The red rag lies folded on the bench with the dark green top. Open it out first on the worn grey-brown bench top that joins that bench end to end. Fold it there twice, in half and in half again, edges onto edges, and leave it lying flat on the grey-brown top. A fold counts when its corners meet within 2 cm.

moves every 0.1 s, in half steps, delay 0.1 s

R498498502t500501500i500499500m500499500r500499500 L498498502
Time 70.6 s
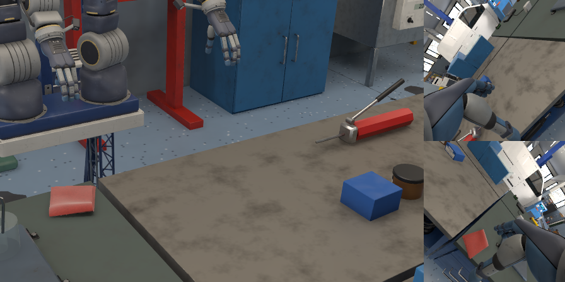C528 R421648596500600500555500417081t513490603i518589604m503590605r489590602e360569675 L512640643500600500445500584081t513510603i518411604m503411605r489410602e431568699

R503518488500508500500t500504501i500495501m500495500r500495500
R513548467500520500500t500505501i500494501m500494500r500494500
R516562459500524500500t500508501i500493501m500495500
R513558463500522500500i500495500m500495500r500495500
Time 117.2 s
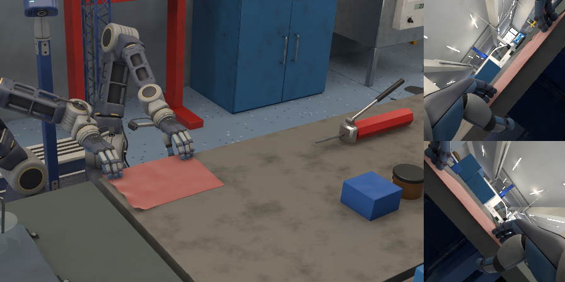C528 R447709600534579449543438435054t513508605i517574605m503575605r490572602e340666633 L488709628531579446461562568054t513493605i517426605m503426605r490429602e442669747

R497502506487502493500i500495500m500495500e507500495 Li500502500m500501500r500503500
Rt500504500i500496500m500499500r500497500 L498500502496500498500t500492500i500505500m500503500r500503500
R500498502500500500500t499500500i500498500m500499500r500499500 Lt500499500i500501500m500501500
Rt500504500i500496500m500498500r500496500 Lt500493499i500506500m500503499r500503500
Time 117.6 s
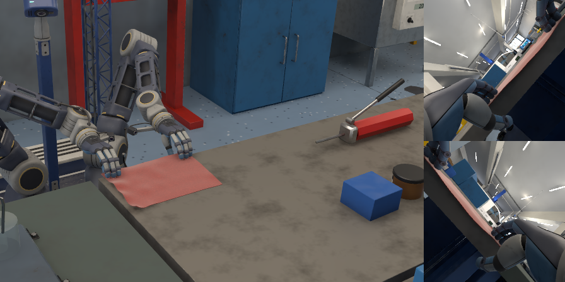C528 R447710601537574444541433438050t513510605i517572605m503573605r490569602e341666632 L488710628533574442463567564048t513488605i518428605m503428605r490432602e449673750

Rt500510499i500492500m500496500 L498500500t500503500i500503500m500503500r500498500
Rt500504500i500495500m500495500r500496500 Lt500498500i500505500m500505500r500503500
R500498498i500494500m500495500 L498496498i500505500m500505500
R500494496t500503500i500490500m500491500r500495500 L500494496t500496500i500510500m500510500r500505500
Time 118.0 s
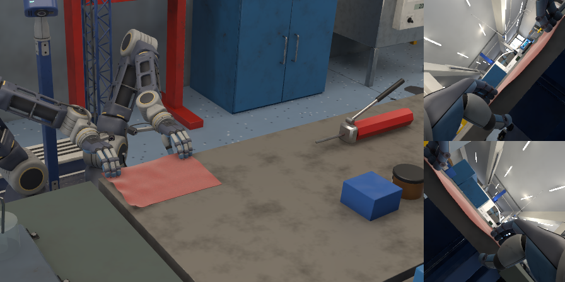C528 R447709601537574444541433438041t513515604i517569605m503569605r490566602e340666632 L488709627533574442463567564044t513487605i518430605m503430605r490433602e449673750

R502492496i500490500m500489500r500495500 L503492494t500496500i500511500m500511500r500505500
R502492496t500508500i500491500m500488500r500491500 L503490494t500492500i500512500m500512500r500509500
R502492496t500501500i500499500m500499500r500495500 L500490496t500495500i500507500m500506500r500505500
R502492496t500506499i500496499m500498499r500496500 L500492498t500495499i500503499m500501499r500505500
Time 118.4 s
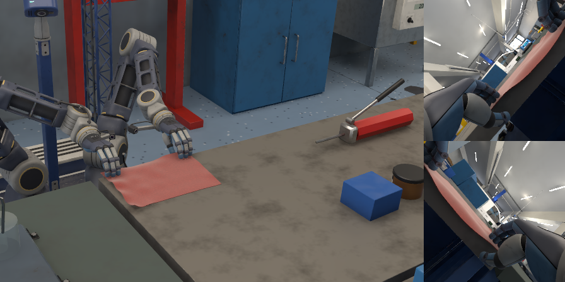C528 R448707599537574444541433438027t513521604i518560605m503560606r490558602e340666632 L489707626533574442463567565027t513481605i518441606m503441606r490441602e448672749

R502490498t500507500i500491500m500490500r500495500 L500492498t499498500i500504500m500504500r500503500
R500488500t500502500i500498500m500498500r500497500 L500488498t499497500i500505500m500505500r500505500
R500488498t501507498i500496499m500497499r500496500 L500488498t500497500r500505500
R500488498t500503500i500495500m500494500r500495500 L500488498t500496500i500506500m500506500r500505500
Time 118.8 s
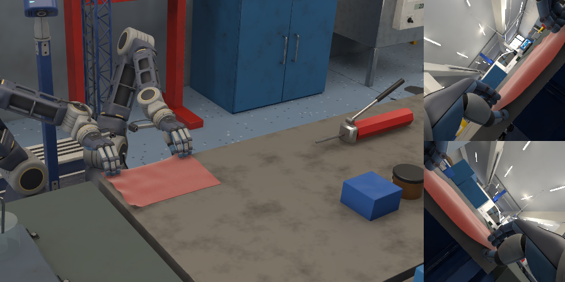C528 R448705599537574444541433438018t513526604i518555605m503556605r490554602e340666632 L489706626533574442463567565019t513477604i518446605m503445605r490446602e446671748

R500490500i500496500m500495500r500495500 L500488498t500496500i500505500m500505500r500505500
R500488500i500497500m500495500r500495500 L500488500t500496500i500505500m500505500r500505500
R500486498504500502500t500502501i500495500m500494500r500495500 L502486502506500503500t500496500i500506500m500506500r500505500
R500482498509500507500t500504500i500496500r500495500e496498504 L500480500511500507500t500496500i500506500m500506500r500505500
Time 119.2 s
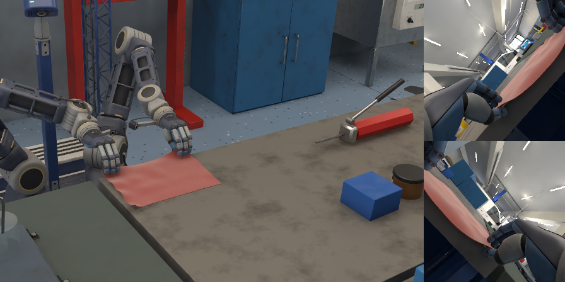C528 R448703598536575445541434437009t513528604i518550605m503550605r490548602e340667632 L489703625532576443463565566008t513473604i518452606m503451606r490452602e442669746

R500480498513500509500t500505500i500496500m500495500r500495500e497498506 L498476500511500507500t500496500i500506500m500506500r500505500
R500478498513500507500t500505500i500495500m500494500r500495500e498498502 L500478498511500507500t500496500i500506499m500506499r500505500
R502478498513500507500t500505500m500494500r500495500e502500498 L500478496513500509500t500496500i500506498m500506499r500505500
R502478496515500509500t499505500i500495500m500494500r500495500e506498499 L503478494515500509500t500495500i500505498m500505499r500505500
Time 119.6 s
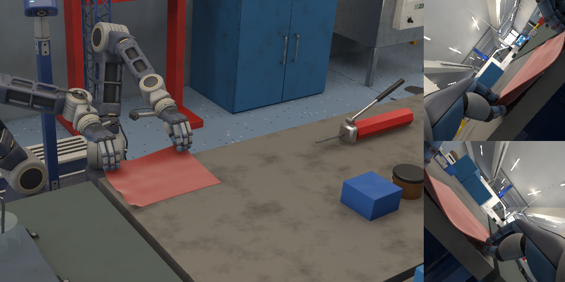C528 R448699598531583453545444431000t513532605i518546606m503543606r489542602e339666632 L489699625528582450459557572000t513470605i518457606m503458606r490458602e422661733

R505480494515500509500t500507499i500494499m500494499 L505482492515500511500t500494500
R505480494515500509500t500504499i500493498 L507482493515500511500t500492498m500502499
R507478489517500512500t500511497m501495498 L509478489517500512500t501484494i499509497m501505497
R512472481523500516500t501519493i499490496m502493496 L514474483523500516500t502478490i498513494m501507496
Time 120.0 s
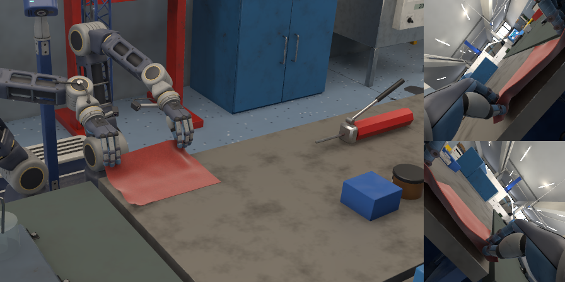C528 R450695596524590464549456425000t513531606i518543606m502541607r489538602e342666631 L490695623520590461455544578000t513469605i519458606m503459606r490462602e413658718

R516472475528500519500t502526490i498487495m502491495 L516474475528500519500t502478491
R519476472530500519500t501525490 L521476472530500519500
R521480468528500519500 L521478470530500519500m501507497
R521482468528500519500 L521482468528500519500
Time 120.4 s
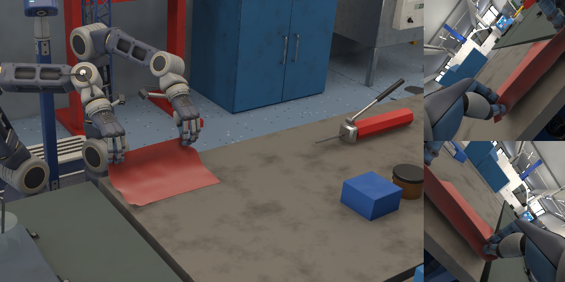C528 R453691590510598484554481418000t515533606i517544606m506541607r489538602e353664628 L494690617506598482451519585000t513467605i518458605m503460606r490462602e421655704

R519486472525500516500 L521486472525500516500
R516490477519500514500 L516490477519500514500
R509494487511500509500 L509494487513500509500
R503496494506500503500
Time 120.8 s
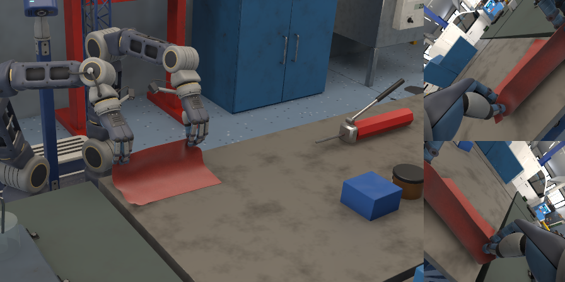C528 R457689586500600499555499416000t516534606i517543606m506541607r489538602e364663625 L497689612496600497449500586000t513467605i518458605m504460606r490462602e432655695

hold
hold
hold
hold
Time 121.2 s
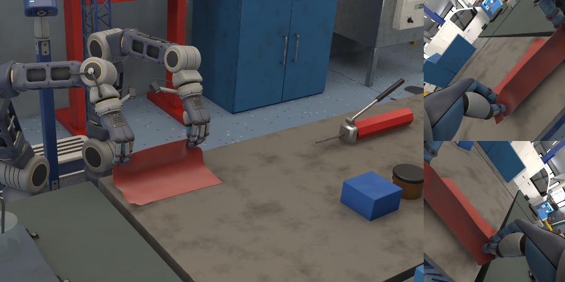C528 R457688586500600500555500416000t516534606i517543606m506540607r489538602e364664625 L497689612496600498450500586000t513467605i518458605m504460606r490462602e433655694

R514500477511500507500 L512500479511500507500
R528502452523500516500e582520457 L526502456523500514500
R537506443528498519500e603534445 L535508447528500519500
R537510445528500519500 L533510449528500521500
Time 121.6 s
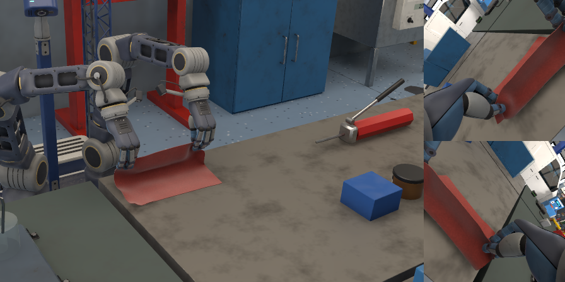C528 R461689577491599514554517418000t516534606i517543606m506540607r489538602e378668617 L502689605487598511450483585000t513467605i518457605m504460606r490462602e446658683

R535522447528500519500 L531520449528500519500
R533532451526500518500 L531530451529500517500
R526536460521500514500 L524536462523500514500
R518534474515500511500 L516536473515500509500
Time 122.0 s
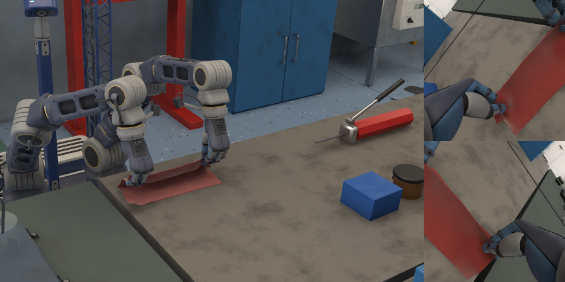C528 R468695567479592533551539423000t516534606i517544606m506540607r489538602e402681607 L508696595474592531454460579000t514467605i518457606m504460606r490462602e464671663

R512528483509500507500 L512526483509500507500
R507522489506500505500 L509520489506500505500
R503510494 L503510494
R500502500
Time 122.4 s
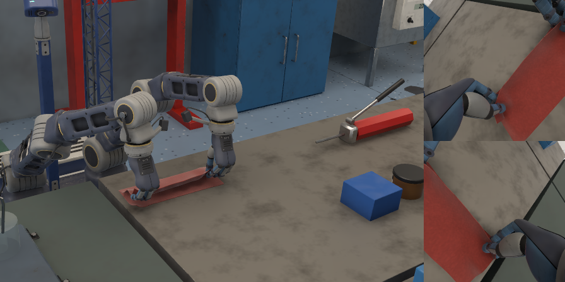C528 R470700565475589538549545425000t516534606i517544606m506540607r489538602e409687606 L510700593471589535455455577000t514467605i518457606m504460606r490462602e468677657

R498498502500500500500 L498498500500500500500
hold
hold
L500498502
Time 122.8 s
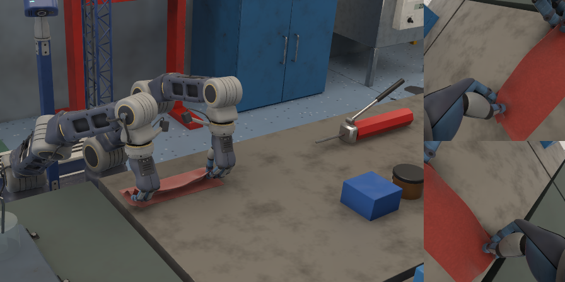C528 R470700565475589538549545425000t516534606i517544606m506540607r489538602e409687606 L510700592471589535455455577000t514467605i518457606m504460606r490462602e468677656

hold
R500496498494498495500t498519492i499489496m498494496r500502500 L500498500495500493500t501484493i498511496m500504497r500498500
R503496494487496491500t497510496i500496498m498499498r500504500 L503496494489500487500t500491496i499504498m500499498r500496500
R505494492481496486500t497495499i501507500m499511500r500511500 L503492492484500480500t499507500i500491500m499486500r499486500
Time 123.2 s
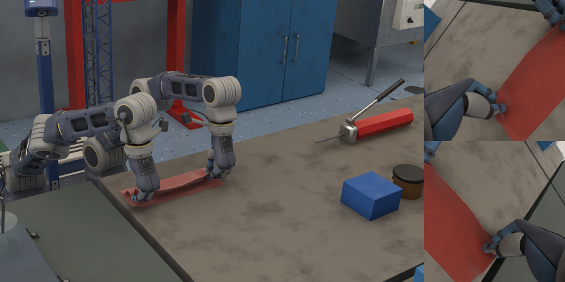C528 R470700564477592533551540424000t516534606i517544606m503539606r489540602e405685605 L510700592475591532453460579000t514467605i518456606m504460605r490460602e466674659

R507494493479496484500t497485499i501515500m500519500r499517501 L505494492482500478500t499514500i500485500m500483501r499480502
R505494490477496484500t497492499i501509498m500510499r500512501 L507494491482500480500t499511500i500489498m500488500r500491500
R505496484477498484500t499487500i500515500m500512500r500510500e456484498 L513496487479500484500t500512500i500487499m500491500r501489499
R508496481477500484500t500494500i500507500m500507500r501507499e462488499 L515494485475500486500t500507500m500492500
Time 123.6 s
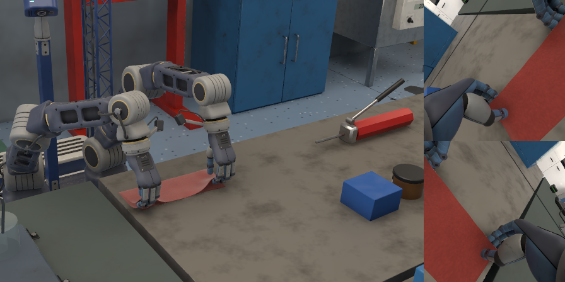C528 R472700560487598517557521421020t513523605i518556605m503555605r489555603e395680606 L513700589489598519449478583022t513479604i518443605m503444605r489445603e460668666

R508494481477500484500t500488500i500511500m500513500r501509499e464486501 L515494485475500486500t500510500i500489500m500488500r500490500
R508482475476502482500r500509500 L518484482473498484500m500491500r500491500
R511468465474506482500r500508500 L524468474472494481500
R503454486479506486500 L513452491479494486500
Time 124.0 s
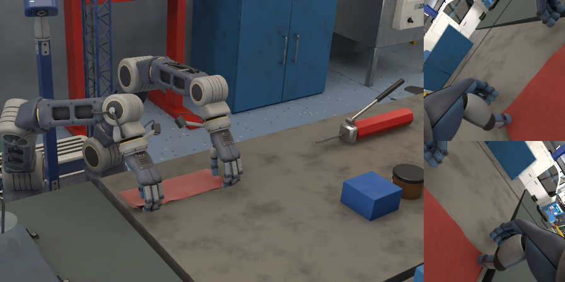C528 R475696554500600499556499417042t512512605i518567605m503567605r490566602e389677607 L518696583500600499446501584042t512488604i518433605m503433605r490433602e457665670

R484446521491504493500 L488446523
R467454551500502500500 L467454549500498500500t500501500
R457472570504500502500e454466538 L456474562504500502500
R453488576506500505500e444466543 L452488568506500505500
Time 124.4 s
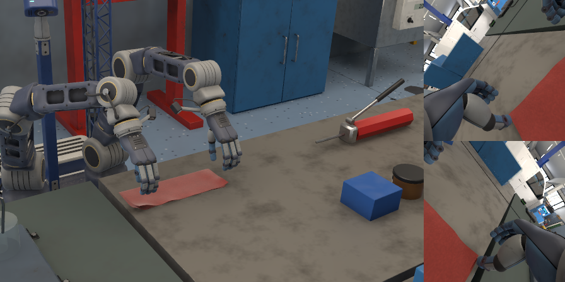C528 R470688562502600497555496417044t512511605i518567605m503567605r490568602e382670614 L513688591502600497445504583044t512489604i518432605m503433605r490432602e450661678

R453496578508500505500e445466549 L449496570506500505500
R467500559e462476539 L461498553506500503500
R484500527 L482500524
hold
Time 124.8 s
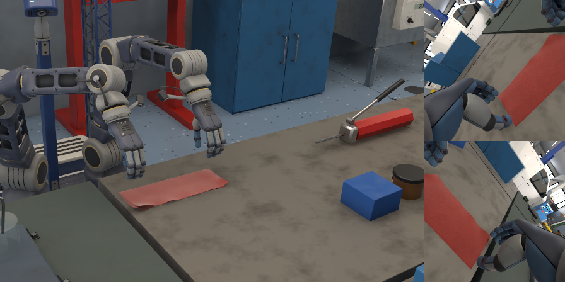C528 R463688574500600500555499417044t512511605i518567605m503567605r490568602e373665622 L505688602500600500445500583044t512489604i518432605m503433605r490432602e442657686

R500498502
hold
hold
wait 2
Re498494498 Le502494502
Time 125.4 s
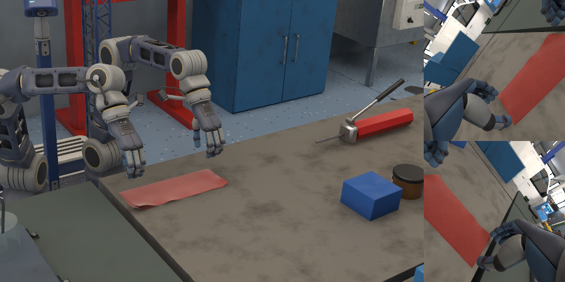C528 R463688574500600500555500417044t512511605i518567605m503567605r490568602e373665622 L505688602500600500445500583044t512489604i518432605m503433605r490432602e442657686

hold
Re496488500 Le498486502
R498500502e496484500 Le496484502
Re494480499 Le498478502
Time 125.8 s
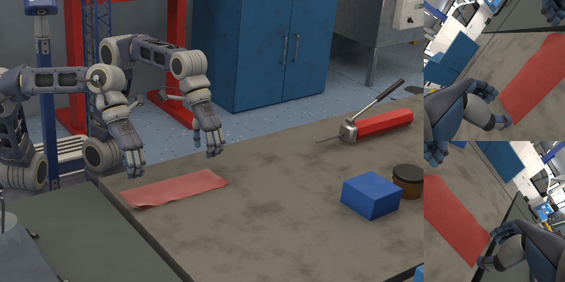C528 R463687574500600500555500417044t512511605i518567605m503567605r490568602e373662622 L505688602500600500445500583044t512489604i518432605m503433605r490432602e442655686

Re494480499 Le498478502
Re494476499 Le498476502
Re494474499 Le498472502
Re494472497 L500500502e498470502
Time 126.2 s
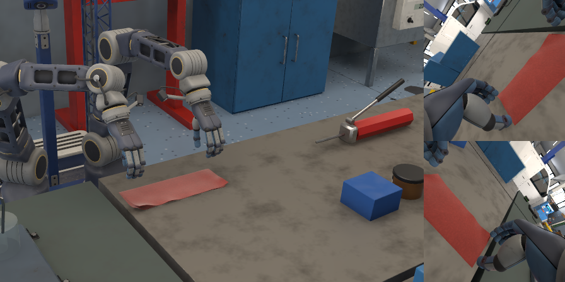C528 R463688574500600500555500417044t512511605i518567605m503567605r490568602e371657622 L505688602500600500445500583044t512489604i518432605m503433605r490432602e441649687

Re494470497 Le498468502
Re494466497 Le500466502
Re496464498 Le500464502
Re496462498 Le500462500
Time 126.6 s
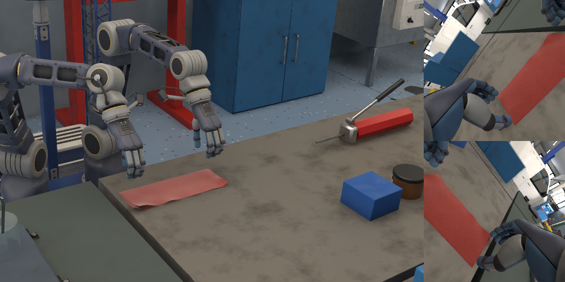C528 R463688574500600500555500417044t512511605i518567605m503567605r490568602e370650622 L505688602500600500445500583044t512489604i518432605m503433605r490432602e441642687

Re496462498 Le500460498
Re496460496 Le502460498
Re498460496 Le504460498
Re500460496 Le504460496
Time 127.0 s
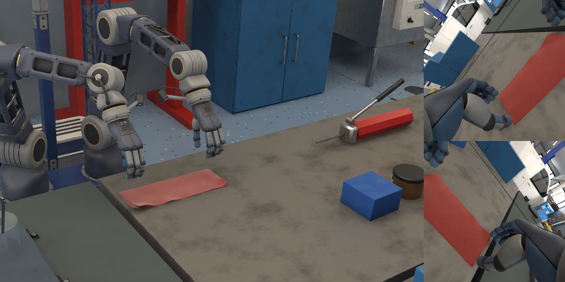C528 R462688574500600500555500417044t512511605i518567605m503567605r490568602e369641621 L505688602500600500445500583044t512489604i518432605m503433605r490432602e441633687

Re500462496 Le504460496
Re503462494 Le506460497
Re503462494 Le507460495
Re505462494 Le507460495
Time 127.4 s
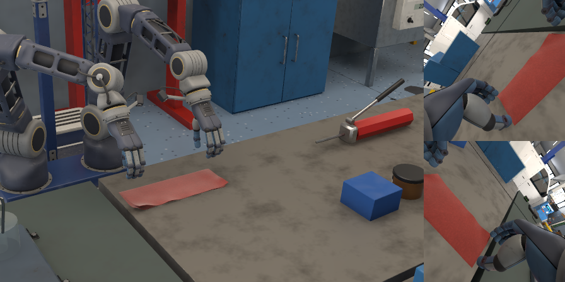C528 R463688574500600500555500417044t512511605i518567605m503567605r490568602e369633620 L505688602500600500445500584044t512489604i518432605m503433605r490432602e442624686

Re505462494 Le509462493
Re505462492 Le509462493
Re507462493 Le509462491
Re507462493 Le511462491
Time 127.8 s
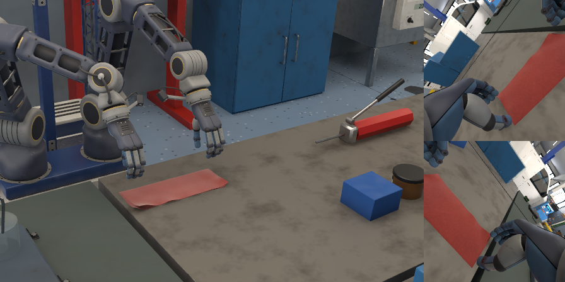C528 R462688574500600500555500417044t512511605i518567605m503567605r490568602e370625619 L505688602500600500445500584044t512489604i518432605m503433605r490432602e444616685

Re507464491 Le513462491
Re509464491 Le513462491
Re509464491 Le513464489
Re511464491 Le513464489
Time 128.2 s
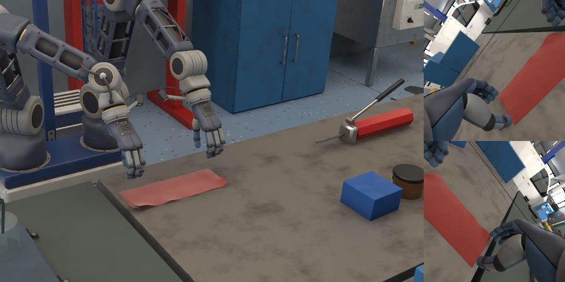C528 R463688574500600500555500417044t512511605i518567605m503567605r490568602e372616617 L505688602500600500445500584044t512489604i518432605m503433605r490432602e446608683

Re511466489 Le515464489
Re511466489 Le515464487
Re511466487 Le515466487
Re511468487 Le517466488
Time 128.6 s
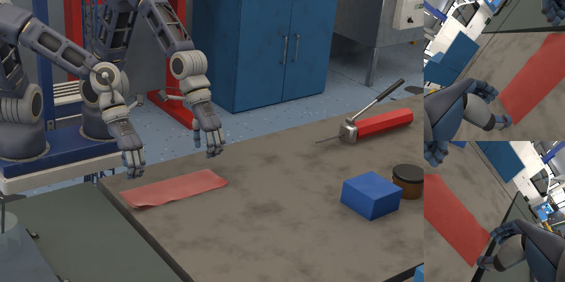C528 R463688574500600500555500417044t512511605i518567605m503567605r490568602e374609615 L505688602500600500445500583044t512489604i518432605m503433605r490432602e450600680

Re511470485 Le517468488
Re511474487 Le515474487
Re509480491 L500496502e511478491
Re507484491 Le511482491
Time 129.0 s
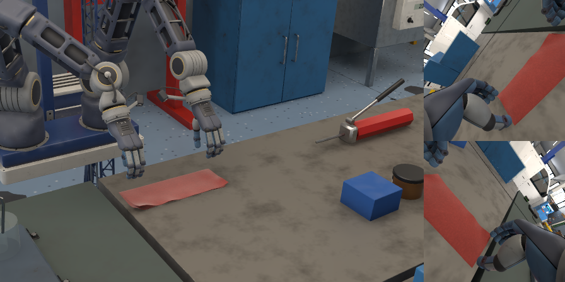C528 R463688574500600500555500417044t512511605i518567605m503567605r490568602e376603612 L505688602500600500445500584044t512489604i518432605m503433605r490432602e453594678

R498496502e507486493 Le509484493
Re507488493 Le509486493
hold
Re505492494 L498496502e506492497
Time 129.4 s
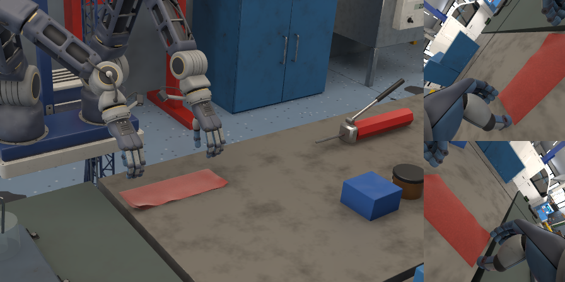C528 R463688574500600500555500417044t512511605i518567605m503567605r490568602e377600611 L505688602500600500445500584044t512489604i518432605m503433605r490432602e454591677

Le504492496
hold
hold
hold
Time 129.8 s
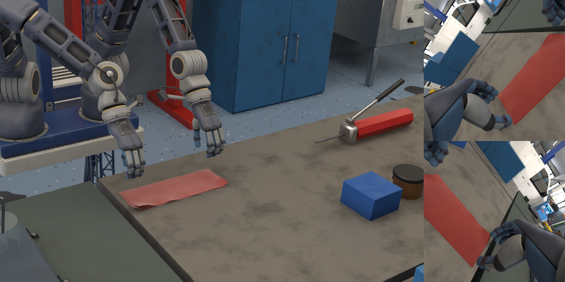C528 R462688574500600500555500417044t512511605i518567605m503567605r490568602e378600611 L505688602500600500445500583044t512489604i518432605m503433605r490432602e455590676

R500496500500498500500i500501500 L502496502
R498496498500486500500 L509492511498504500500
R498498496498472498500m500501500 L518488520500508500500
R497500494498464496500 L524486526500510500500
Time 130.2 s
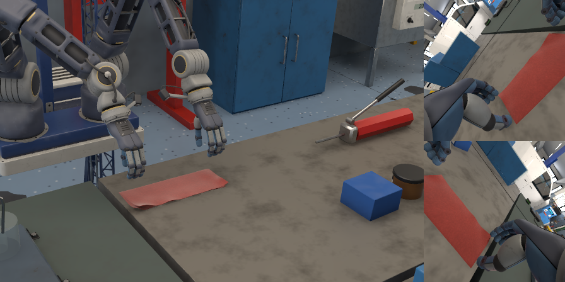C528 R463688573501600499564499423044t513511605i518568605m503568605r490568602e375600609 L507687604500600500447500585044t512489604i518432605m503433605r490432602e457590679

R497502494500464498500t500499500r500501500 L522488524500510500500
R499500494498464498500 L524488524500510500500
R499502494498464496500 L524488524500512502500
R499502494500464496500 L524488526500512502500
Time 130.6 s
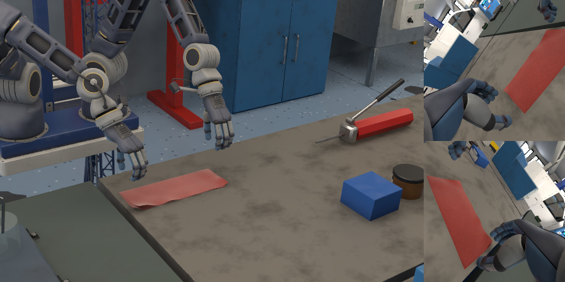C528 R462688572503600499582497443045t512510605i518568605m503568605r490569602e368605603 L513684609500600500454500589044t512489604i518432605m503433605r490432602e463591686

R499502494500464496500i500501500m500501500e453556446 L524490524500510500500
R497502494498462496500 L524490524498510500500
R497502494498462496500r500501500 L524492524500512500500
R499502494498464496500 L524492524500512500500
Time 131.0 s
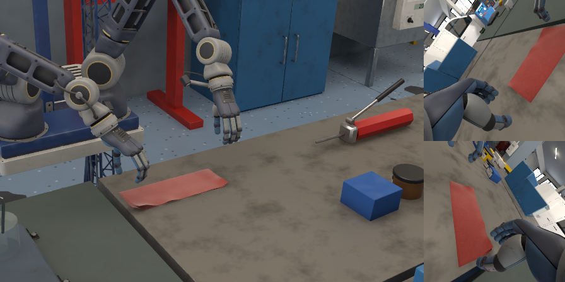C528 R462689570506600500594494468046t512510605i518569605m503569605r490569602e359618592 L518683614500600500462500592044t512489604i518432605m503433605r490432602e468592693

R497504494498464496500 L524492522500512500500
R497504494498464496500 L524492524500512500500
R497504494500464496500t500499500 L522492522500512500500
R498504496500464496500 L524494522500512500500
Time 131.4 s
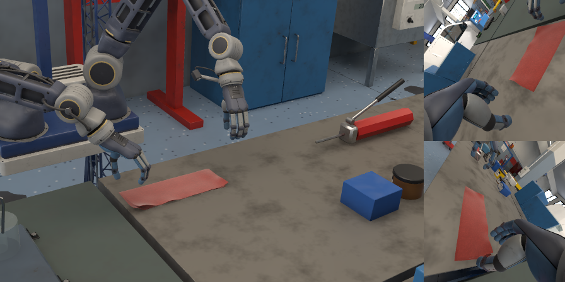C528 R462690568509600501599491494047t512510605i518569605m503569605r490570602e353635583 L523681618500600500471500596044t512489604i518432605m503433605r490432602e473594698

R498506496498464496500e497584468 L524496522500512500500
R500506496499462494500 L524496522500512500500
R499506494501464494500i500501500m500501500 L524496522500512500500
R499506494500464496500 L524496520500514500500
